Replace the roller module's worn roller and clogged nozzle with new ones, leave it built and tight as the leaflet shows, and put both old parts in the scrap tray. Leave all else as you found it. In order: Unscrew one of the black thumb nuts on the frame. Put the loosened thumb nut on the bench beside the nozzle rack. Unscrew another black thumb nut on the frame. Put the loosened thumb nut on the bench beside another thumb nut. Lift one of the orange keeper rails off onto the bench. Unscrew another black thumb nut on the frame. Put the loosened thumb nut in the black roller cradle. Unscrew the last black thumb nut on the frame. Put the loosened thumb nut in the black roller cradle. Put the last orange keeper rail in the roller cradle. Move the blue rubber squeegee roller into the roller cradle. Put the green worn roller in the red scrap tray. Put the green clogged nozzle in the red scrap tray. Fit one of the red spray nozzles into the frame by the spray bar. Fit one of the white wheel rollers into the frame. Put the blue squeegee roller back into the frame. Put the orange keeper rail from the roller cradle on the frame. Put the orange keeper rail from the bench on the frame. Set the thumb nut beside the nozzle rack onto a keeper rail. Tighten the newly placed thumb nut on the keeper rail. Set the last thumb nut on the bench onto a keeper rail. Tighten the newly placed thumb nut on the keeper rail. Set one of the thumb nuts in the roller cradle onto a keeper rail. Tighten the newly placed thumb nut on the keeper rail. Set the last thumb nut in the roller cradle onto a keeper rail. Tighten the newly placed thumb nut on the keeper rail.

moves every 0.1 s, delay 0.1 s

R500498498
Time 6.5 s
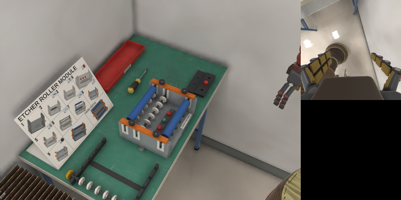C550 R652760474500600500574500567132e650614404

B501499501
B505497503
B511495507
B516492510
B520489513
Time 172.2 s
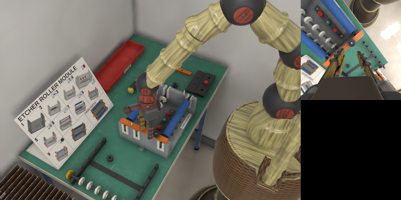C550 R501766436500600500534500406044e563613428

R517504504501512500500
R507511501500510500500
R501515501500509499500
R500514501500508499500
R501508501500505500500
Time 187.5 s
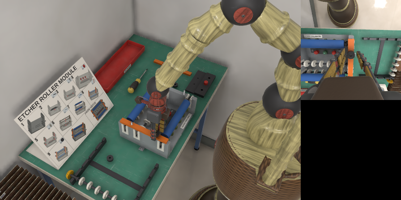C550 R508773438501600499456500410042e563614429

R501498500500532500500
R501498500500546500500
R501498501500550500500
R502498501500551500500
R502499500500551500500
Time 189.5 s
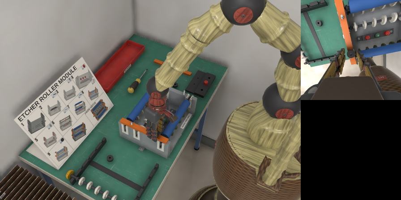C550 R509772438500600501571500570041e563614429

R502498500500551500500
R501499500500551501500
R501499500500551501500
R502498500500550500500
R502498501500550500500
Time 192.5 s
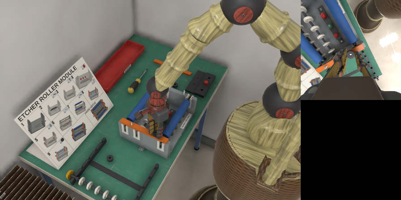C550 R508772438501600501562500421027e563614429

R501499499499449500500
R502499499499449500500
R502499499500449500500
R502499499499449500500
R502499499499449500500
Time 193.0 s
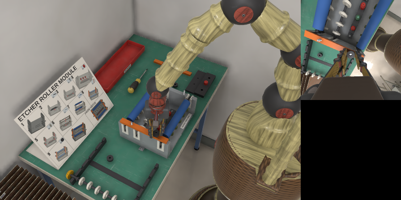C550 R509772438500600502600500506027e563614429

R502499498499449500500
R502499498500448500500
R502499498500448500500
R503499498499449499500
R503499498499449499500
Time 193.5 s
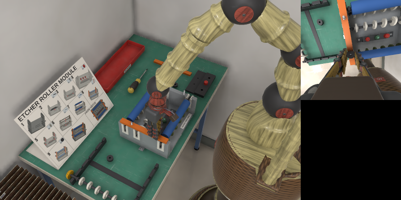C550 R508772438499600501552500585027e563614429

R503499498500449499500
R503499498500449499500
R503499499500449499500
R504499499500449499500
R504499499500449500500
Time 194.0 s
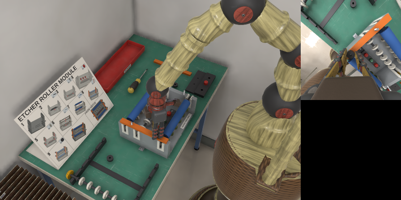C550 R508772438499600500460499592027e563614429

R504499499500449500500
R504499499500449499500
R504499499500448499500
R504499500500448499500
R503499500500449499500
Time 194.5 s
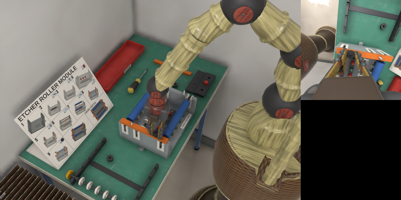C550 R508772438499600500402499520027e563614429

R503499500500449499500
R503499500500449500500
R503499500500449500500
R503499500500449499500
R503499500500453499500
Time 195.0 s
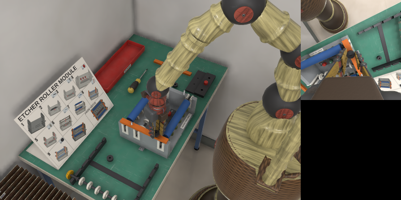C550 R508772438500600499428500431027e563614429

R503499501500471500500
R502500500500490500500
hold
R502500500500500500500
R502500500500500500515
hold
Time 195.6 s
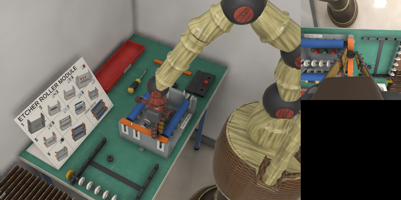C550 R508772438500600499457500410027e563614429

hold
hold
hold
hold
hold
R502498501
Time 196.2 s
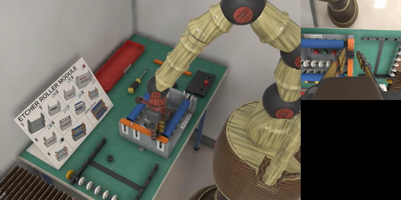C550 R508773437500600499457500410042e563614429

hold
R501497501
R501497500500504500500
R501497500500521500500
R501498500500540500500
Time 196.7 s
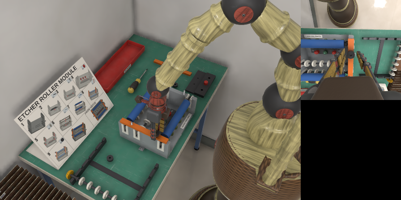C550 R508772438500600499454500411042e563614429

R501499501500549500500
R502499501500551500500
R502498500500551500500
R501498500500551500500
R501498500500551500500
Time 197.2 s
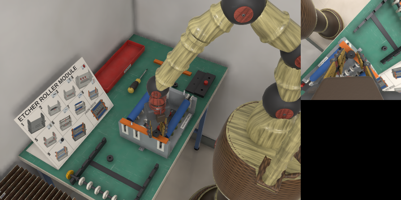C550 R509772438500600499403500477042e563614429

R501499500500550500500
R501499501500550500500
R502499501500551500500
R502498500500551500500
R502498500500551500500
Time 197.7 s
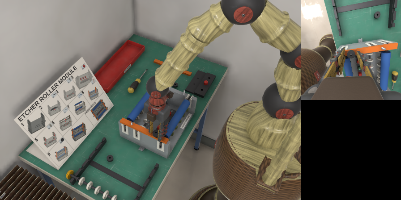C550 R509772438500600500425500567042e563614429

R501498500500551500500
R501499501500550500500
R501499501500550500500
R502498500500551500500
R502498500500551500500
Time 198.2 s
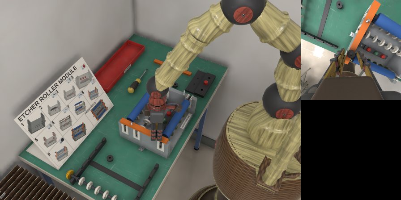C550 R509772438500600500511500599042e563614429

R502498500500551500500
R502499501500551500500
R501499501500550501500
R501498500500550501500
R502498500500551500500
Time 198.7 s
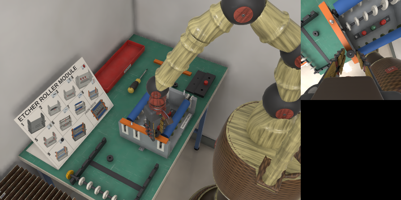C550 R509772438500600501583499555042e563614429

R502498500500551500500
R501499500500550500500
R501498500500550500500
R501498500500551500500
R502498500500551501500
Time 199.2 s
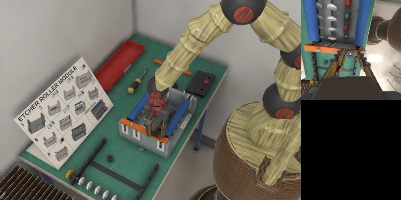C550 R509772437501600501589500455042e563614429

R502499500500551501500
R502499501500551500500
R501499501500547500500
R501498500500529500500
R501498500500510500500
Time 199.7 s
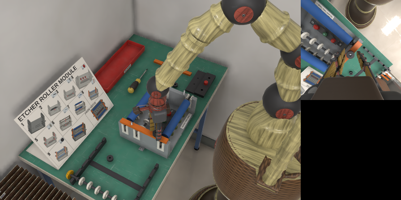C550 R508772437501600500516500401042e563614429

hold
R502499500500500500476
hold
hold
R501498501
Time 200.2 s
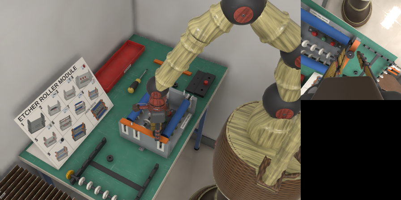C550 R508772437501600500507500400041e563614429

hold
hold
hold
hold
hold
